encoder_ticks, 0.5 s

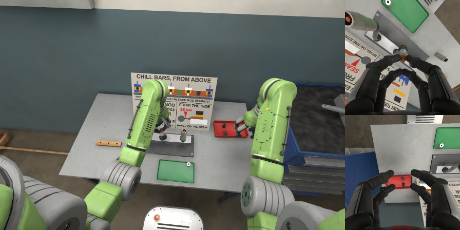R joints 13 -25 89 49 119 149 16, 464 -283 1042, 0 0 -100, -1 100 0, 35, tips 18 -26 146, 18 26 146, -18 26 146, -18 -25 146. L joints -13 -7 55 66 118 150 79, 492 102 983, 0 0 -100, -61 79 0, 9, tips 18 14 146, 18 -11 146, -18 -5 147, -18 6 147. Torso joints 814. Base. Head 5 55. Camera 105 6 1650, 57 5 -82, 9 -100 0
2193,1766,3057,2610,3402,3746,2227,35,18,-26,146,18,26,146,-18,26,146,-18,-25,146,1899,1965,2671,2798,3392,3754,2947,9,18,14,146,18,-11,146,-18,-5,147,-18,6,147,814,0,0,2048,2104,2673

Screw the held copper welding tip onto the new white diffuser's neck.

2193,1766,3058,2610,3402,3746,2227,36,18,-26,146,18,26,146,-18,26,146,-18,-25,146,1891,1957,2705,2761,3422,3718,2734,0,18,5,143,18,2,140,-18,11,139,-18,-10,139,814,0,0,2048,2105,2673
